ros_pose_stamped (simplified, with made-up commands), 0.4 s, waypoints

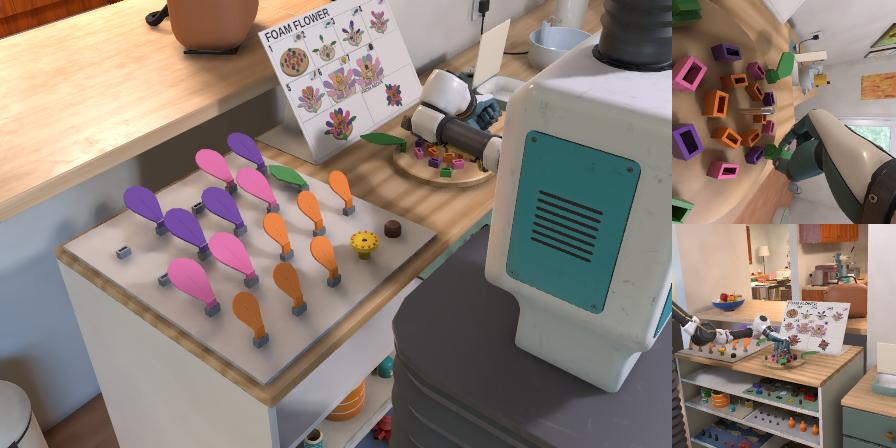R 406 -614 53, -51 -33 -79, 52 -86 2, 5, tips 15 33 124, 16 59 126, 7 45 62, -10 43 56, -22 42 51. Base. Camera -157 564 774, 52 -62 -59, -77 -64 -2
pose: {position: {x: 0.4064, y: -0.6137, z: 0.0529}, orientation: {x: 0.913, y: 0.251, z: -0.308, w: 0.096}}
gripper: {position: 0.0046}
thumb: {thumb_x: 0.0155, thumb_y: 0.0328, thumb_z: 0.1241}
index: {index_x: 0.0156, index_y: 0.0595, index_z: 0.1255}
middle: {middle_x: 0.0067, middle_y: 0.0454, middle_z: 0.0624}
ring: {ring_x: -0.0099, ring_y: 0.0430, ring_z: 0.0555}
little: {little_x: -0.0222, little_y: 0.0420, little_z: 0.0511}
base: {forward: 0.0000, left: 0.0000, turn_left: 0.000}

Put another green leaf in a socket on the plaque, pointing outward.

pose: {position: {x: 0.4068, y: -0.6147, z: 0.0481}, orientation: {x: 0.919, y: 0.250, z: -0.294, w: 0.081}}
gripper: {position: 0.0000}
thumb: {thumb_x: 0.0165, thumb_y: 0.0401, thumb_z: 0.1223}
index: {index_x: 0.0169, index_y: 0.0511, index_z: 0.1229}
middle: {middle_x: 0.0067, middle_y: 0.0450, middle_z: 0.0627}
ring: {ring_x: -0.0100, ring_y: 0.0428, ring_z: 0.0556}
little: {little_x: -0.0214, little_y: 0.0416, little_z: 0.0508}
